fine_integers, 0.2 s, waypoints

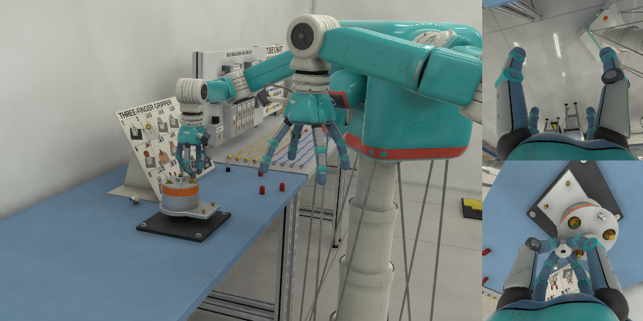R 454 -169 145, -3 0 -100, 86 -51 -3, 17, tips 0 -14 123, 16 0 122, 0 16 122, -14 0 122. L 337 364 305, 0 0 -100, 0 -100 0, 126, tips 0 73 123, 73 0 123, 0 -73 123, -73 0 123. Base. Camera 637 1144 536, -22 -94 -26, -97 22 3
45449,-16920,14452,-27143,-15468,331,1651,0,-1422,12255,1575,0,12244,0,1569,12198,-1428,0,12167,33696,36442,30477,31412,3,-11,12610,0,7272,12312,7278,0,12309,0,-7279,12308,-7278,0,12309,0,0,0

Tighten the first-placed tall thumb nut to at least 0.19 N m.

45725,-16776,14580,-30276,-7875,260,222,0,986,10645,-1665,0,9864,0,-1579,9927,1587,0,9953,33681,36474,30505,31407,1,-2,12610,0,7274,12311,7281,0,12308,0,-7280,12308,-7279,0,12308,-87,-6,0
